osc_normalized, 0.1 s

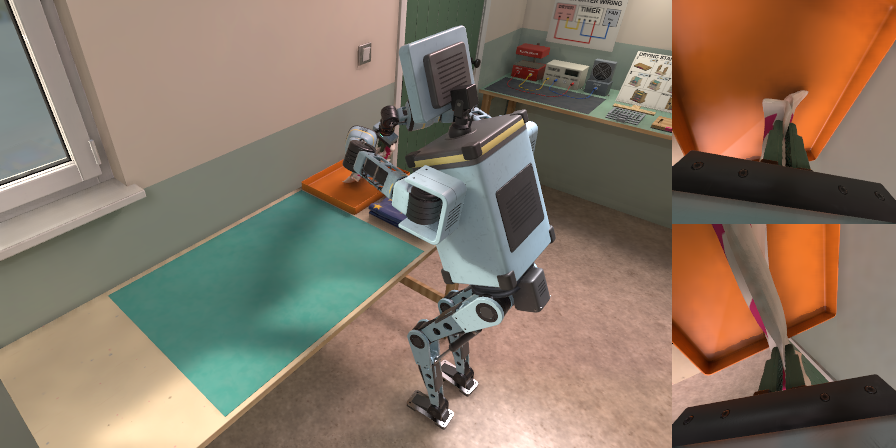R 632 -290 136, 36 -23 -90, 93 -1 37, 6. L 635 -129 97, 36 -23 -90, 93 -1 37, 6. Base. Camera -523 1248 1091, 56 -59 -58, -74 -67 -2

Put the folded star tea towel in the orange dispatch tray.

[-0.029, -0.008, -0.034, 0.017, 0.047, 0.006, 0.92, -0.032, -0.004, -0.021, 0.006, 0.045, 0.009, 0.92, 0.000, 0.000, 0.000]
